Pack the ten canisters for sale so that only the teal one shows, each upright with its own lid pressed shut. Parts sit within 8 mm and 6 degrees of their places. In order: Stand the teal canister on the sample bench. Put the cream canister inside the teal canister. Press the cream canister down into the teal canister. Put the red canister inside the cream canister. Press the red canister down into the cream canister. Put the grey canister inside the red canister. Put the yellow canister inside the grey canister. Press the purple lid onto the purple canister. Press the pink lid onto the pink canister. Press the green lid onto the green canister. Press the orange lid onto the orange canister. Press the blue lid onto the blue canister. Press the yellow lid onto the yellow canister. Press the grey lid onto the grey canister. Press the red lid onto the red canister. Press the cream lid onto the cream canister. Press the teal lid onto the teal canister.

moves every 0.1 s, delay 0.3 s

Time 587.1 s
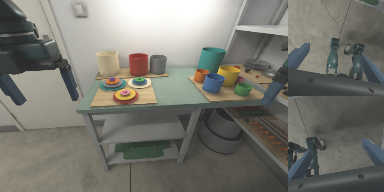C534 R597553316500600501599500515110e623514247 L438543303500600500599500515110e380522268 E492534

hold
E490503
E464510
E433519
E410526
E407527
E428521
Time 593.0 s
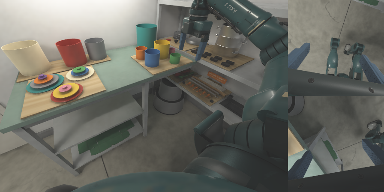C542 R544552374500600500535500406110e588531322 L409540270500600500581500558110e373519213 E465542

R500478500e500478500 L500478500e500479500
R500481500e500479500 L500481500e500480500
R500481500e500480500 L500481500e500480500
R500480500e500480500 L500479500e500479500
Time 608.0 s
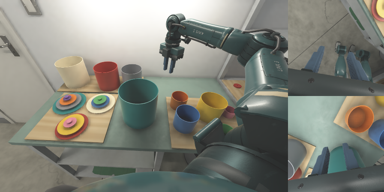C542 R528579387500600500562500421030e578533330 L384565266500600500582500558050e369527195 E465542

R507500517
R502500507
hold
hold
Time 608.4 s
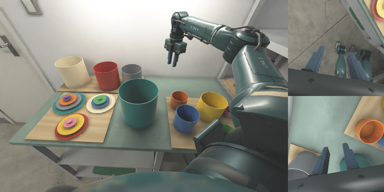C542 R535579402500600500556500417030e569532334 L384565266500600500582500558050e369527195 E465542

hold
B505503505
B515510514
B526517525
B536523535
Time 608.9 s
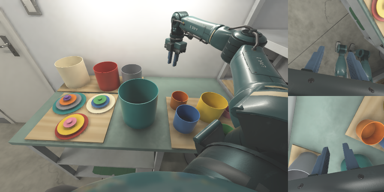C542 R535579402500600500556500417030e567532335 L384565266500600500582500558050e369527195 E465542

B544529543
B549533548
B553536552
B555538554
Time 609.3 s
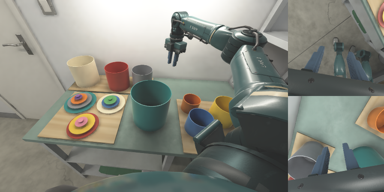C542 R534579403500600501556500417030e567532335 L384565266500600500582500558050e369527195 E465542

B554537554
B551535551
R500499499500501500500 B546532547
B540527540
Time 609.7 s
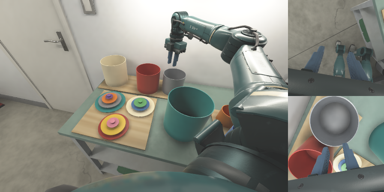C542 R534579402500600500556500417030e567532335 L384565266500600500582500558050e369527194 E465542

R501500500500500500500 B532521532
R502500500 B522514522
B511507511
hold
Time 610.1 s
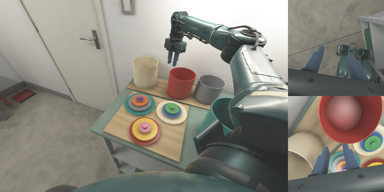C542 R535579402501600500555500416030e568532335 L385565266500600500582500558050e370527194 E465542

hold
hold
hold
hold
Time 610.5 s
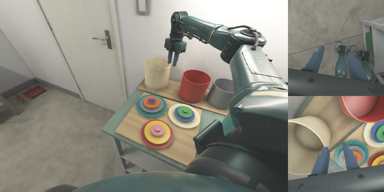C542 R535579402501600500555499417030e567532335 L384565266500600500582500558050e369527195 E465542

hold
R499500501
R492502508
R485505515
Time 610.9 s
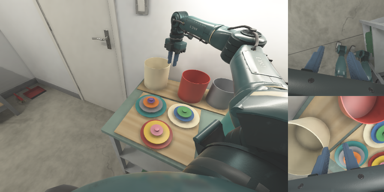C542 R535579402501600500555500417030e567532335 L384565266500600500582500558050e369527195 E465542

R484511516
R487517514
R492524509
R495528504
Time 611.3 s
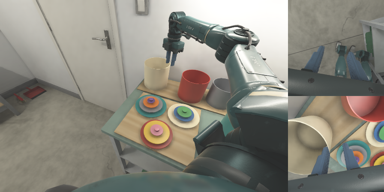C542 R531580406501600500555500417030e561532337 L384565266500600500582500558050e369527195 E465542

R499524500
R501515499
R501507499
hold
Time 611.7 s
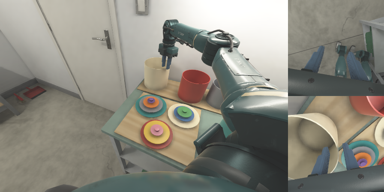C542 R527589409501600500555500417030e554536339 L384565266500600500582500558050e369527195 E465542

hold
R500499500500500500470
hold
R500499500
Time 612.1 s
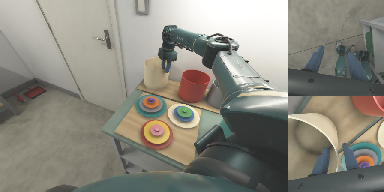C542 R527594409501600500555500417030e555538339 L384565266500600500582500558050e369527195 E465542

hold
hold
hold
hold
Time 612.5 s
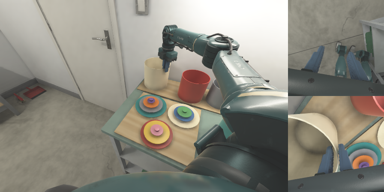C542 R528593409501600500555500417008e555537339 L384565266500600500582500558050e369527195 E465542

hold
R499486497500499500500
R497473492500497500500
R487467483501491501500
R477468474501485501500
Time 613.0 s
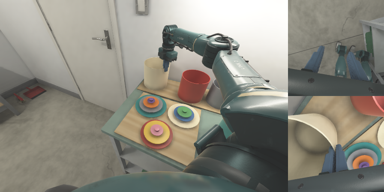C542 R528593409501600500555500417003e555537339 L384565266500600500582500558050e369527195 E465542

R471469469500481501500
R469468466500480501500
R469469464500479501500
R469470463500479501500
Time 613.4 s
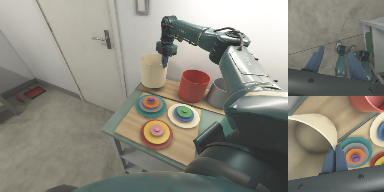C542 R523582402501600500565499424003e560533337 L384565266500600500582500558050e369527195 E465542

R469471462500479501500
R469471463501479501500e498486498
R469470463500479501500
R470470464500479501500
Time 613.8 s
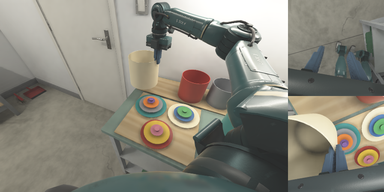C542 R510569387501600500585499447003e563529336 L384565266500600500582500558050e369527195 E465542

R471470465500479501500
R472471466500480501500e487482499
R472472466500480501500e486477497
R473474466500480501500e485474495
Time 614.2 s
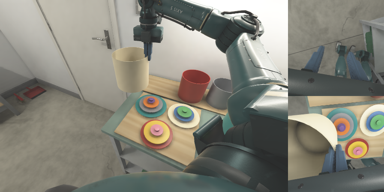C542 R498557372501600500597499475003e560523336 L384565266500600500582500558050e369527195 E465542

R477479471500484501500e487479495
R482484479500489501500e489487497
R490491489500494501500e494495499
Re498498499
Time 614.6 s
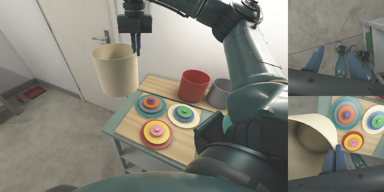C542 R486546357501600500600499505003e554514335 L384565266500600500582500558050e369527195 E465542

hold
hold
B499499499
B496497493
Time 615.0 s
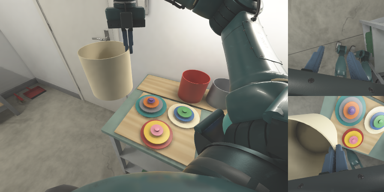C542 R481542351501600500599499516003e550511334 L384565266500600500582500558050e369527195 E465542

B489493482
R501499500500500502500 B481488469
R502498499 B473482456
B467478445
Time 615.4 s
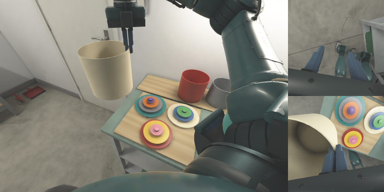C542 R481542352501600501599499516003e551510334 L384565266500600500582500558050e370527195 E465542

B462475436
B457474429
B454472424
B453471422
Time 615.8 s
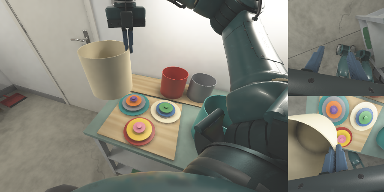C542 R481542352500600501599500516003e551510334 L384565266500600500582500558050e369527194 E465542

B454471423
B455473426
B458474431
B462477438
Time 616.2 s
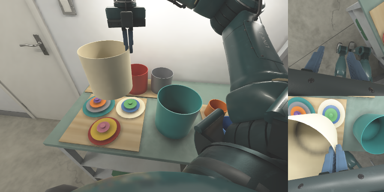C542 R481542352500600501599500516003e550510334 L384565266500600500582500558050e369527195 E465542

B468480447
B476484458
B484489471
B491494484
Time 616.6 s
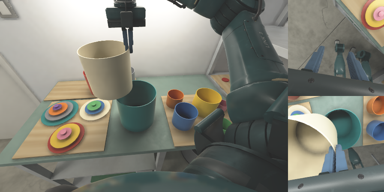C542 R481542352500600501599500516003e550510334 L384564266500600500582500558050e369527195 E465542

hold
hold
hold
hold
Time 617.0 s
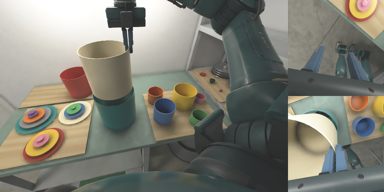C542 R481542351500600501599500516003e550510334 L384564266500600500582501558050e369527195 E465542

hold
hold
hold
R500510501 L509502513500502500500
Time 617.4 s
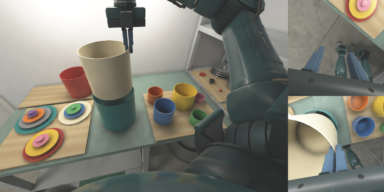C542 R481542352500600501599500516003e551510334 L384565266500600500582500558050e369527195 E465542

R500523502500500502500 L518503526500504500500
R500532503 L525504535500506500500
R500535501 L527504538500506500500
R499536499 L527505538500506500500
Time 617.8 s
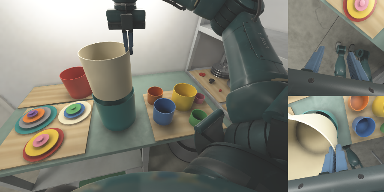C542 R481544352500600501599500516003e551511334 L387565270500600500583500556050e369527197 E465542

R499537500 L527505539500507500500e511495542
R500537501 L526506540501507500500e514495542
R501537501 L525506541501507500500
R501537500 L525505539501506500500
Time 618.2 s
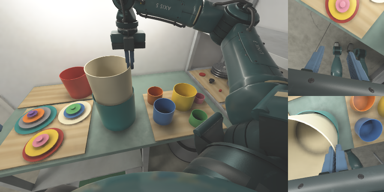C542 R481560352499600501599501516003e554518336 L398567285500600499587501549050e371525214 E465542

R500536499 L525503538501506500500
R499530499e501507501 L525502537500507500500
R499522499e499505501 L525502538500507500500
R499511500 L526503538501506500500
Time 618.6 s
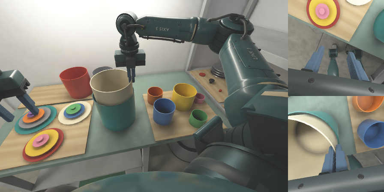C542 R481576353499600501599501516003e556524337 L408569302500600500592500540050e378524232 E465542

L526505538501506500500
L526506539501507500500
L526506539501507500500
L525506540501506500500
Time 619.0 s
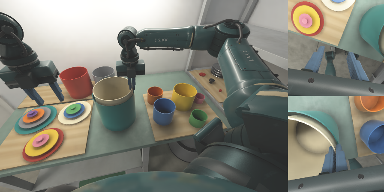C542 R481585352499600501599501516003e555527338 L419571318500600499595500531050e389524248 E465542

L524506539500506500500
L521506535500506501500
L518508529501505501500
L510515517
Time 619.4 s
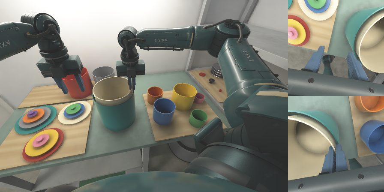C542 R481585352499600501599501516003e556527338 L430573335500600499598500522050e406526262 E465542

L503523506501501500500
L499525501
L499521499
L497512499
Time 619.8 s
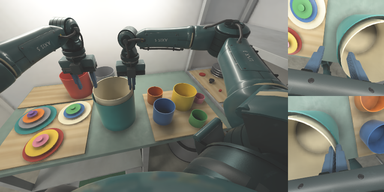C542 R481585352499600501599501516003e555527338 L436578345500600499599500516050e425529271 E465542

L494505499
R502499500 L492500499
R504499501 L493499499
L494499499
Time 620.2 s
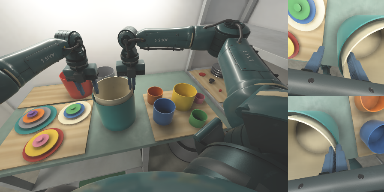C542 R481585352499600501599501516003e555527338 L435586345500600500599500516050e423534271 E465542

hold
hold
R506500502 L492500500
R508502503500500498514 L491500500
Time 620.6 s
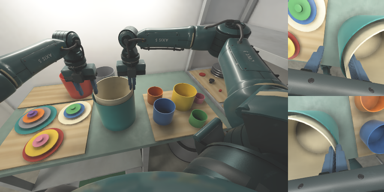C542 R481584352498600501599501516003e556527338 L434586345501600500599499515052e422534270 E465542

R509502503500500498507
R509501502500500499504 L492499500
R510500502
R510500503500501499506
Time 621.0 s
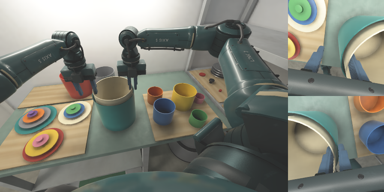C542 R482585353499600501599500516017e556528338 L433586345501600500599500516051e422534270 E465542

L490499499
R506502502 L491500499
R506509501 L491507499
R507517501 L491514499
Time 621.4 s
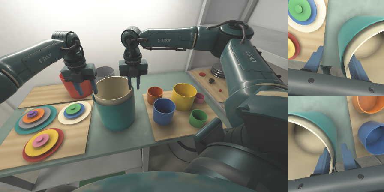C542 R484584353498600501599501516024e558528337 L434586345501600500599499515052e422534271 E465542

R507521501 L491519499
R506520502 L491518499
R506516502 L490513499
R506512502 L491508499
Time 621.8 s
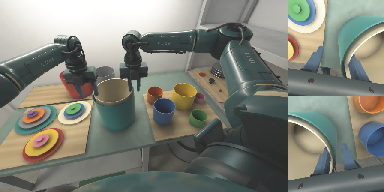C542 R484589353498600501599502516024e558529337 L434590345501600500599499515052e422535271 E465542

R503507501 L493503500
R501503501 L496500501
R499500501 L498499500
R498498500 L500497499
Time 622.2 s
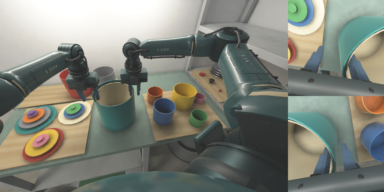C542 R483594353498600501599502516024e558532338 L434595345501600500599499515052e422539271 E465542

R499489500500500499500 L501488500
R500479500 L501477501
R501470500 L500469501
R501467500e499486498 L500466499
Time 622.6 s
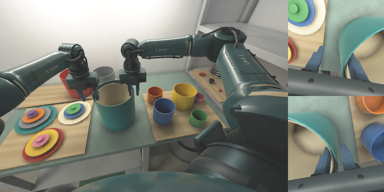C542 R482594353500600501599500516022e556532338 L434595345500600500599500516050e422539271 E465542

R500471499e498486498 L500470499
R500479498 L500478499
R500489499 L501489500
R500496500
